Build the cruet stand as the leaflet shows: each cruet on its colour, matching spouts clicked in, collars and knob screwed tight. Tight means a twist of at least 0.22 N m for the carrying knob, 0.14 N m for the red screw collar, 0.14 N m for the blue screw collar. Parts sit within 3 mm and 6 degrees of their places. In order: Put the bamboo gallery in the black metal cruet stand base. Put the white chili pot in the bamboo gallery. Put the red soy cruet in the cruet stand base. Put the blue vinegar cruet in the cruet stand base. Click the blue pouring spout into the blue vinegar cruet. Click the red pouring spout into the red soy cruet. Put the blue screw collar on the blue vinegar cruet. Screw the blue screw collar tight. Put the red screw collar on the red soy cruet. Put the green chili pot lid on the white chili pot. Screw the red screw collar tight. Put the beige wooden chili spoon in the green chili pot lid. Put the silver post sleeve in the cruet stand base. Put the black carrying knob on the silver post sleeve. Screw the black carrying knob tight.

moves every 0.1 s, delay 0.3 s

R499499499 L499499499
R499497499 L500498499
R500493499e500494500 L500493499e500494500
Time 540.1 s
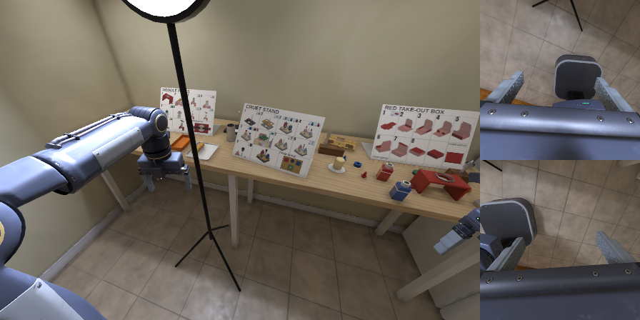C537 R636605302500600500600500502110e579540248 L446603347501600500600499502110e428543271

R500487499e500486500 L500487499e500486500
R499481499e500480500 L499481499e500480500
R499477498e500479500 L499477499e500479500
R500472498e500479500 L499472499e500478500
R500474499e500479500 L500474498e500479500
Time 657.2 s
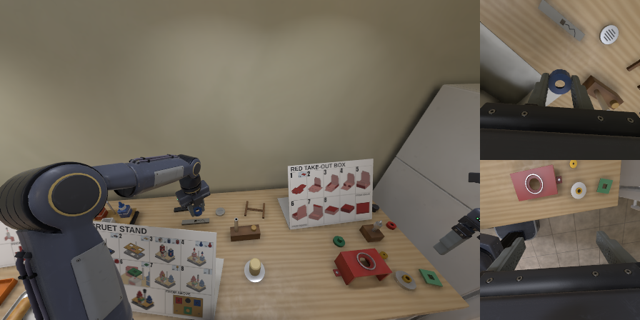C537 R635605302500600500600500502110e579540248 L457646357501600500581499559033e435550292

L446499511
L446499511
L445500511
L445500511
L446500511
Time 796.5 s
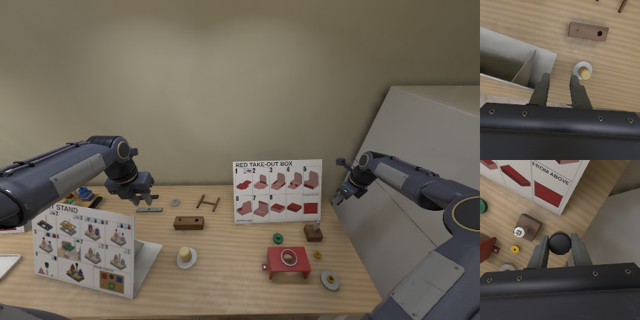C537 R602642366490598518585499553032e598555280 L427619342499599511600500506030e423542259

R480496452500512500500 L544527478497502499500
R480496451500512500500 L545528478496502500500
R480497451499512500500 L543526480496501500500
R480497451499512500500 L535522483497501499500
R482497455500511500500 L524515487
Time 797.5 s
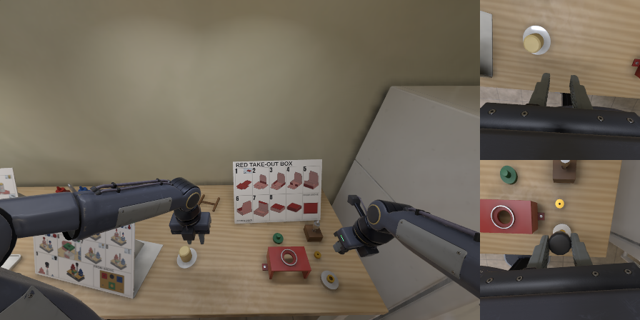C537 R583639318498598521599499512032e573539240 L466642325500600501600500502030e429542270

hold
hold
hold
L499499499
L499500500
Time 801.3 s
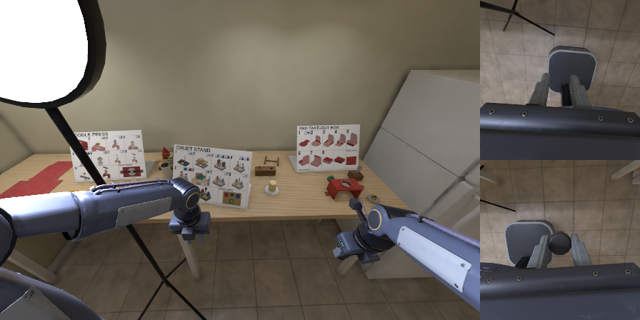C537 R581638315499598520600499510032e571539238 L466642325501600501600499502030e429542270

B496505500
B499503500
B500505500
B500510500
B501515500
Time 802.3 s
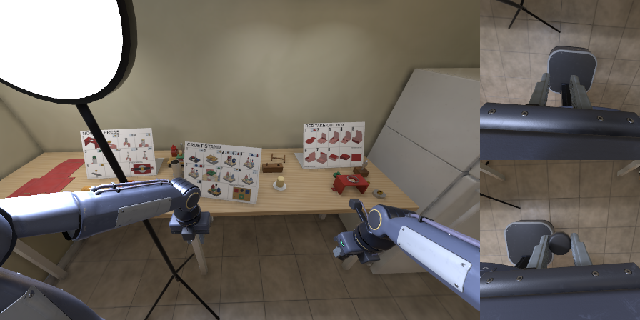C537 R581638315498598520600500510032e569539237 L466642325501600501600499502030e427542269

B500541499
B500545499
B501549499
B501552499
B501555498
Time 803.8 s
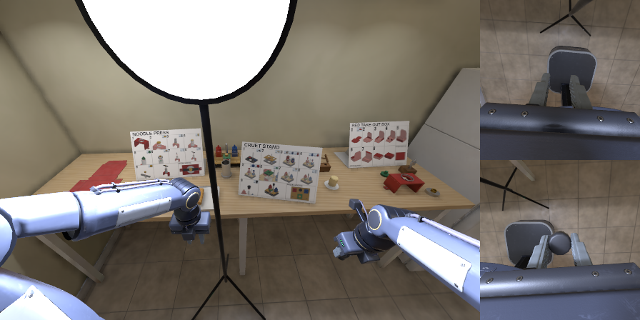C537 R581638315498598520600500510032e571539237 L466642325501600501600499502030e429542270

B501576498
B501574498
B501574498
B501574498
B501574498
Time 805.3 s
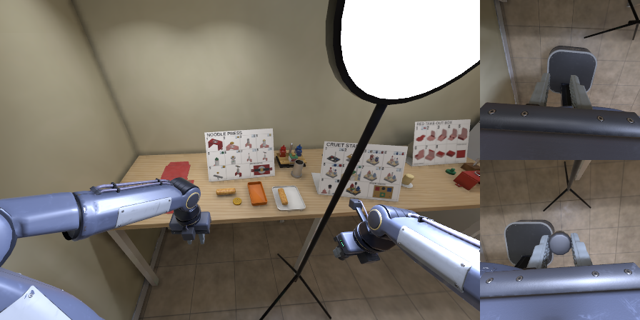C537 R581638315499598520600499510032e567539237 L466642325501600501600499502030e425542270

B501547498
B501543498
B501539499
B500534500
B500531499
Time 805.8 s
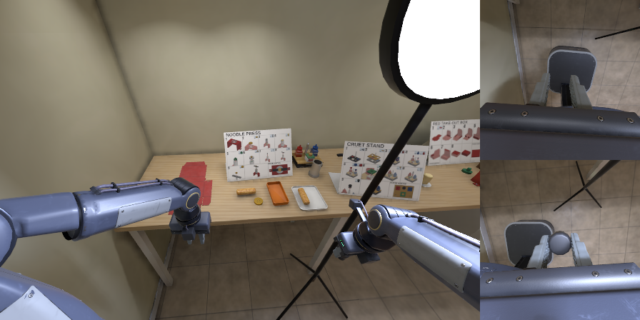C537 R581638315499598520600499510032e571539238 L466642325501600501600499502030e429542270

B500527499
B501521499
B500517500
B500512500
B500507500
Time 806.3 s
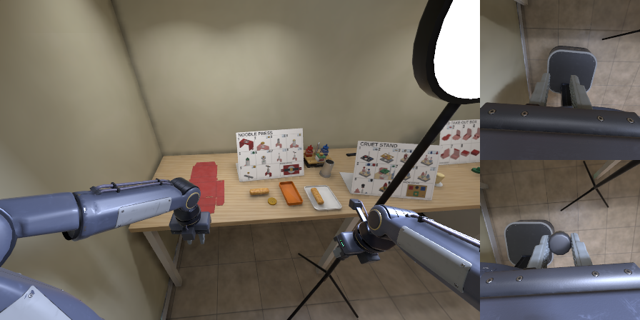C537 R581638315499598520600499510032e571539237 L466642325501600501600499502030e429542270

B501503500
R501500499 B506501500
B517501500
B530502500
L499501503499500500500 B541503500
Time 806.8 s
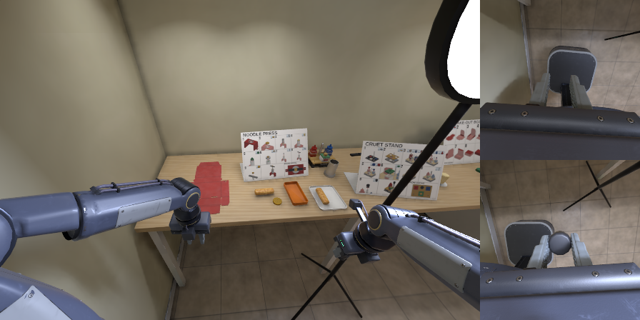C537 R581638315499598520600499510032e571539237 L466642325501600501600499502030e429542270

B550503500
B556504500
B561504500
B565505500
B562504500
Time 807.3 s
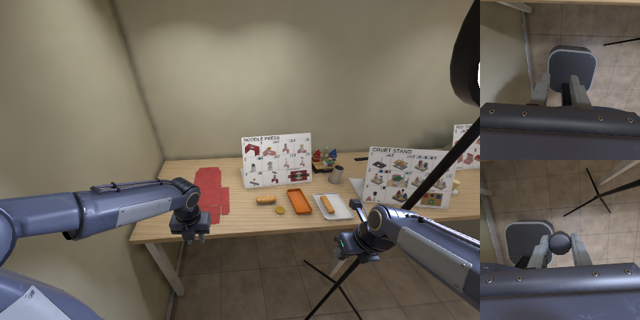C537 R581638315498598520600499510032e570539238 L466642325501600501600499502030e428542270

B561504500
B555504500
B547504500
L500499497 B538503500
B526502500
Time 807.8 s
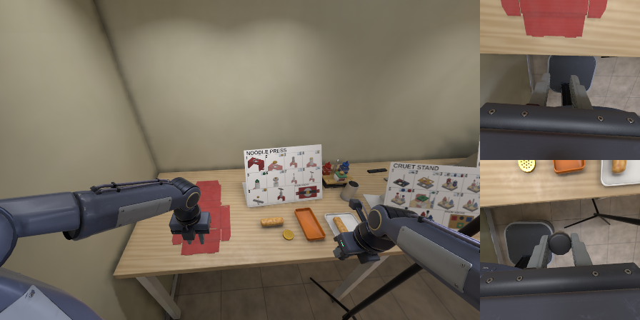C537 R581638315498598520600500510032e570539237 L466642325501600500600499502030e428542269

B514501500
R500499497501500500500
hold
hold
hold
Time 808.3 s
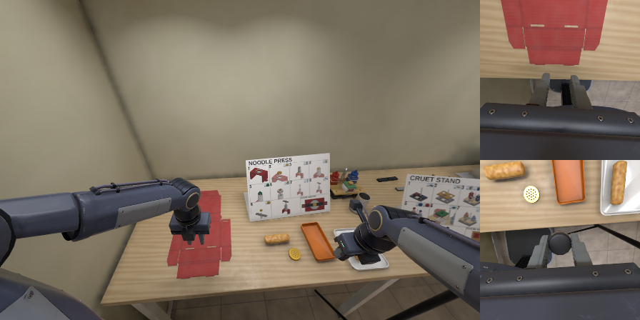C538 R581638314498598520600500510032e570539236 L466642324501600500600499502030e428542268

hold
hold
hold
B501500500
B507499500
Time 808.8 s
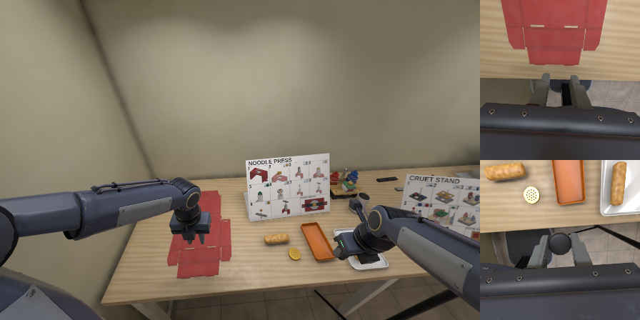C537 R581638315498598521599499510032e570539237 L466642325501600500600499502030e428542270

B518497500
B532494499
B544492499
B552491499
B557490499
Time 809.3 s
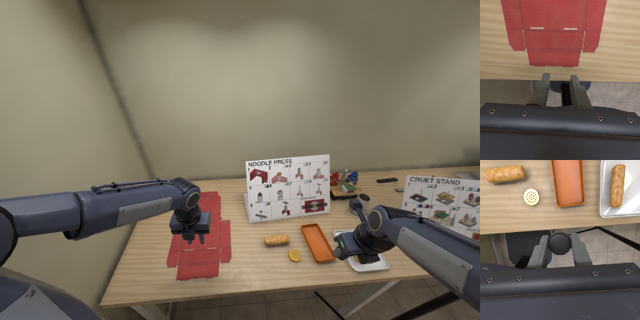C537 R581638315499598521600499510032e571539241 L466642326501600501600499502030e429542274

B560489499
B559489500
B556490500
B549491499
B540493499
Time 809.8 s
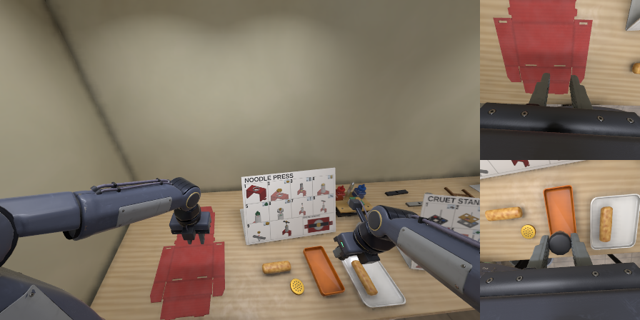C537 R581638315499598521600499510032e571539240 L466642325501600500600499502030e429542273

B529495499
B516497500
hold
hold
hold
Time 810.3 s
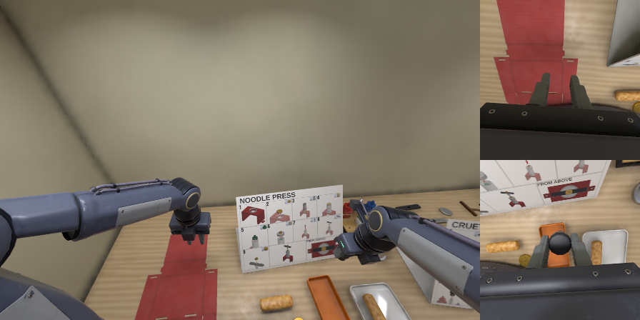C537 R581638314498598521600500510032e570539236 L466642324501600500600499502030e428542268

hold
hold
hold
hold
R508500507
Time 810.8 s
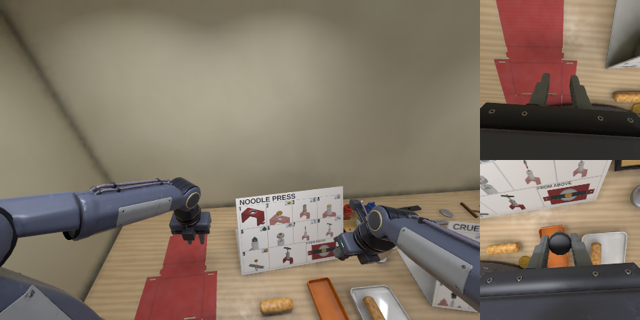C537 R581638315498598521599499510032e570539237 L466642325501600500600499502030e429542270

R517500517500500501500
R527501528500500502500
R533502534501500502500
R536502537501500502500
R537501538501500502500
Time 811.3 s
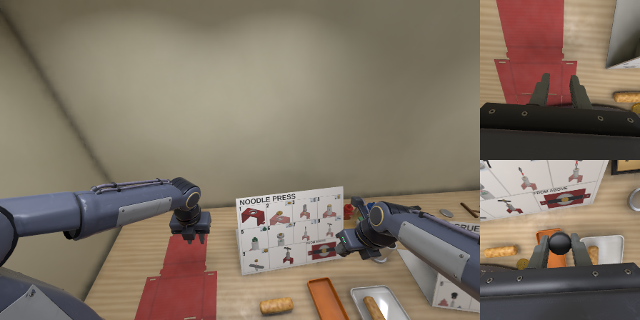C537 R585638319498598521600500510032e574539242 L466642325501600500600499502030e429542270

R537501538
R538501539501500501500
R536501539501500502500
R536501538501500502500
R536502538501500502500
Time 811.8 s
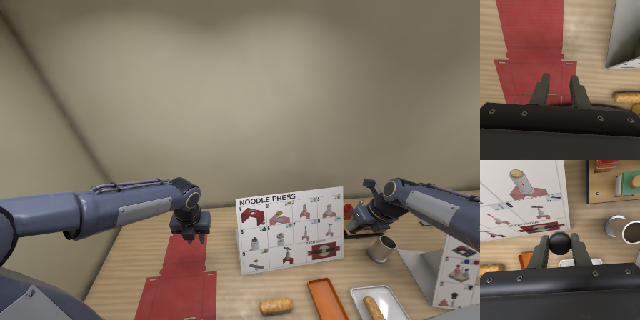C537 R604640339493598521599505510032e589545261 L466642325501600500600499502030e428542270

R537502540
R536501539501501501500
R535500538501501502500
R533501537501500502500
R530503533
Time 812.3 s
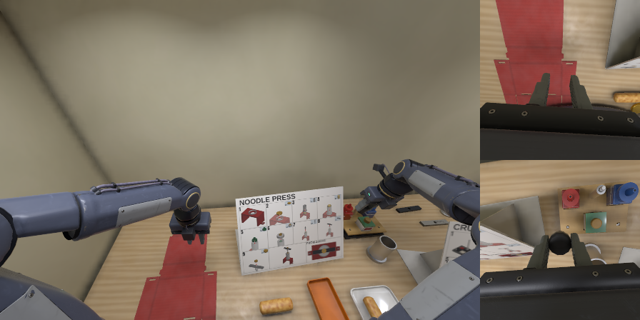C537 R624641361489597521599509511032e602558280 L466642325501600500600499502030e428542270

R519508520502500500500
R507511507
R501506500501500500500
hold
hold
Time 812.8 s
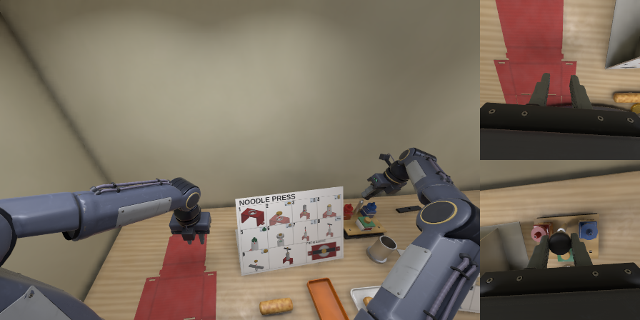C537 R640644379486597522599512510032e609579298 L466642325501600500600499502030e428542269

hold
hold
hold
R498497499
hold
hold
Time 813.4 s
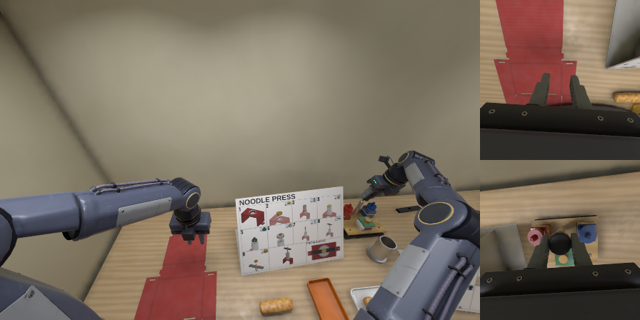C537 R641646379486596523599512511032e609580299 L466642325501600500600499502030e428542269

hold
R498503499500501500500
R497506499
R497506499
R498504498
R497502499
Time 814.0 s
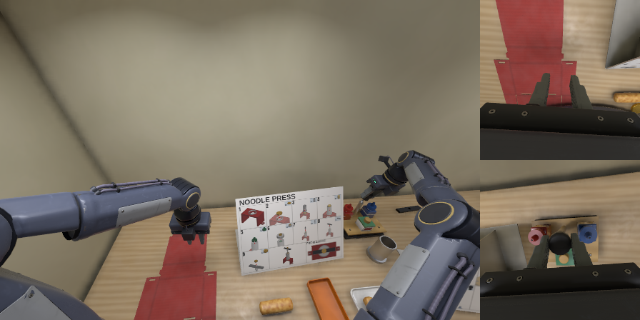C537 R640646379486596523599512510032e609579299 L466642325501600500600499502030e428542269

R496500499
R494500499
R495499500
R496500499
R497501499500500499500
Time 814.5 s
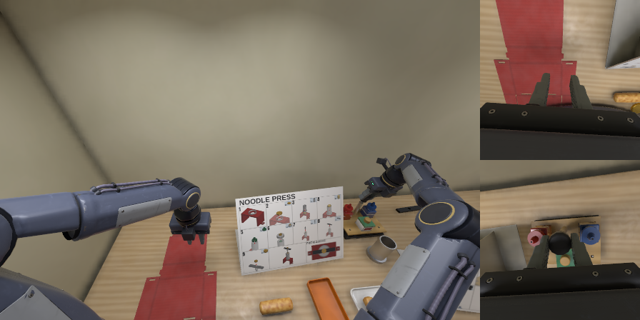C537 R639649379486596523599512510032e609579298 L466642325501600500600499502030e428542269

R497502499499500494500
R498502499498500489500
R498500499499500492500
R499500499499500497500
R499499499
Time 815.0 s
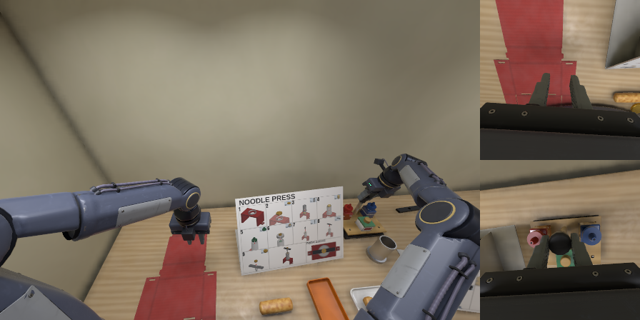C537 R639650379493597522599505509032e606576298 L465642325501600500600499502030e428542269

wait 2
R499500499
R499501499500500500514
hold
R499502499
R499501499
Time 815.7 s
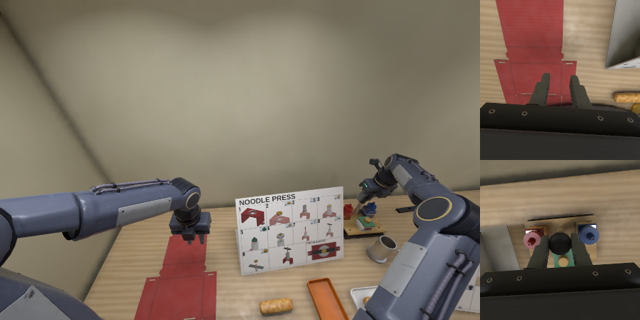C537 R639651379498598521600500509032e606575299 L466642325501600500600499502030e428542269

hold
R499497498498500500500
R499496498495500499500
R499497499490500499500
R499498499488500499500
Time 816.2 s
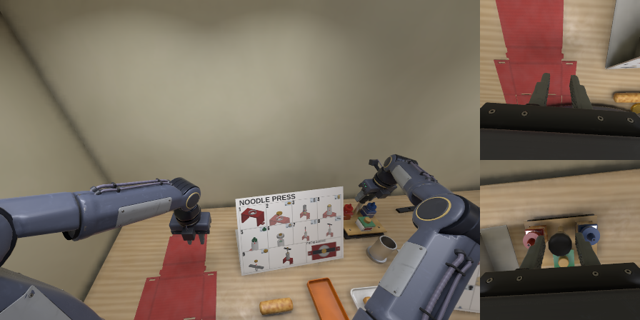C537 R639651379498598520600500509046e606575299 L466642325501600500600499502030e428542269

R499500499489500499500
R499499498492500499500
hold
R499498499499500500500
R499499498
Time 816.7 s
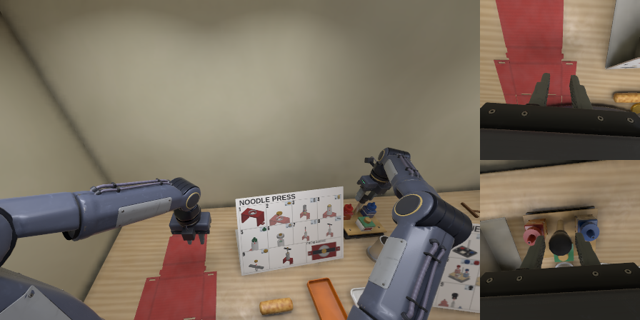C537 R639651379499600504600500509046e603583307 L466642325501600500600499502030e428542269

R499499499500500500460
R499499499500500499460
R499499499500500499460
R499499499500500500500
R499499499500500500462
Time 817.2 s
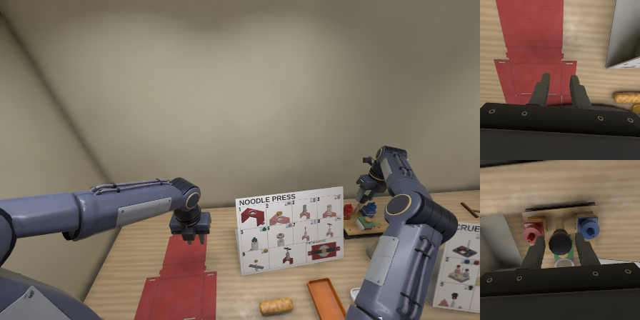C537 R639651379500600500600500509046e602585310 L466642325501600500600499502030e428542269

hold
hold
R498500499
R498500499500512500500
R498500499500533500500
R498500499500547500500
